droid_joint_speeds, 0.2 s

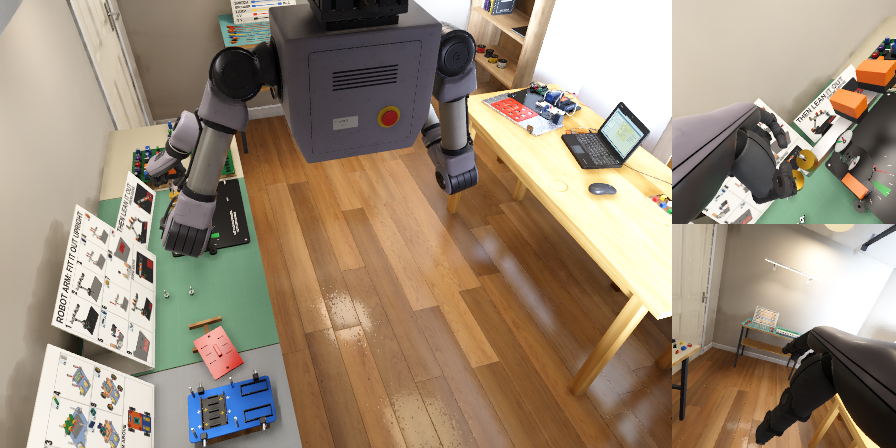R joints -8 14 136 10 -64 29, 473 -277 1246, 43 27 -86, 90 -22 38, 96, tips 15 -12 123, 26 105 124, 5 106 125, -16 106 122, -40 102 103. L joints -26 27 131 -12 -100 85, 281 442 1123, -1 -1 -100, -28 -96 1, 9, tips 15 -28 108, 22 -61 108, 5 -44 66, -12 -42 59, -28 -39 53. Torso joints 795. Base. Camera -835 262 1947, 70 -19 -69, -27 -96 0

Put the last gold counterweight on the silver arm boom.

[0.00, -0.01, 0.00, 0.00, 0.00, -0.01, 0.00, 0.000, 0.000, 0.000, 0.000, 0.000, 0.000, 0.000, 0.000, 0.000, 0.000, 0.000, 0.000, 0.000, 0.000, 0.000, 0.09, -0.05, -0.07, -0.03, -0.02, -0.04, 0.88, -0.002, 0.004, 0.005, -0.001, -0.023, 0.006, 0.000, 0.000, 0.031, 0.000, 0.002, 0.027, 0.000, 0.002, 0.022, 0.001, 0.000, 0.000, 0.00]
